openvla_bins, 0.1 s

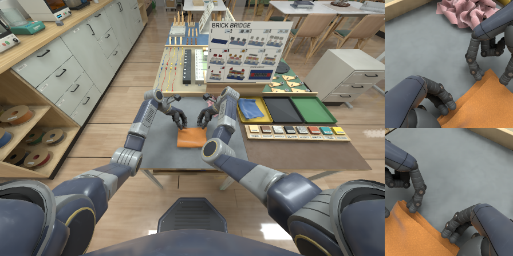R 54 -15 752, -32 89 31, -35 -42 84, 30, tips 15 24 124, 24 69 126, 6 70 125, -10 41 62, -21 39 58. L -56 -11 745, 33 89 32, -35 43 -83, 30, tips 15 -24 124, 24 -69 125, 6 -69 125, -10 -41 62, -22 -40 58. Base. Head 0 54. Camera 644, 0 -58 -81

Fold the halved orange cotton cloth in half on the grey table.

129 125 127 128 128 128 81 128 128 128 128 128 128 128 128 128 128 128 129 128 128 128 128 124 127 128 128 128 81 128 128 128 128 128 128 128 128 128 128 128 129 128 128 128 128 128 128 128 128
